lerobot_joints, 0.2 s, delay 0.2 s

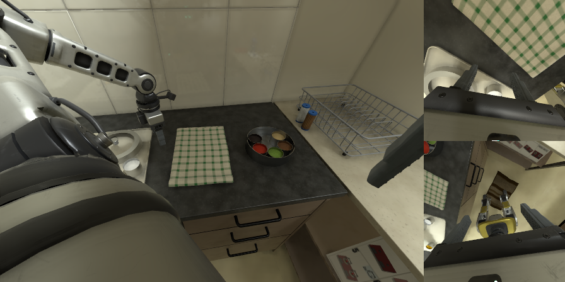R joints 120 25 -76 114 126 -101 96, 276 -49 1238, 0 0 -100, 0 -100 0, 110. L joints 15 113 -50 107 105 -53 -14, 271 525 965, 0 0 -100, -22 -98 0, 72. Torso joints 485. Base. Head 46 43. Camera 98 59 1363, 51 52 -68, 72 -70 0
{"right_j1.pos": 119.6, "right_j2.pos": 24.8, "right_j3.pos": -76.2, "right_j4.pos": 113.9, "right_j5.pos": 125.9, "right_j6.pos": -101.1, "right_j7.pos": 96.1, "right_grip.pos": 100, "left_j1.pos": 15.1, "left_j2.pos": 113.1, "left_j3.pos": -49.5, "left_j4.pos": 107.1, "left_j5.pos": 105.4, "left_j6.pos": -53.3, "left_j7.pos": -13.8, "left_grip.pos": 66, "t1.pos": 484.7, "forward.pos": 0.0, "left.pos": 0.0, "turn_left.pos": 0.0, "pan.pos": 45.8, "tilt.pos": 43.1}

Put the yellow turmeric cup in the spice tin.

{"right_j1.pos": 119.6, "right_j2.pos": 24.8, "right_j3.pos": -76.2, "right_j4.pos": 113.9, "right_j5.pos": 125.9, "right_j6.pos": -101.0, "right_j7.pos": 96.1, "right_grip.pos": 100, "left_j1.pos": 21.9, "left_j2.pos": 122.4, "left_j3.pos": -69.2, "left_j4.pos": 106.6, "left_j5.pos": 116.3, "left_j6.pos": -44.0, "left_j7.pos": -17.3, "left_grip.pos": 66, "t1.pos": 484.7, "forward.pos": 0.0, "left.pos": 0.0, "turn_left.pos": 0.0, "pan.pos": 45.8, "tilt.pos": 43.1}
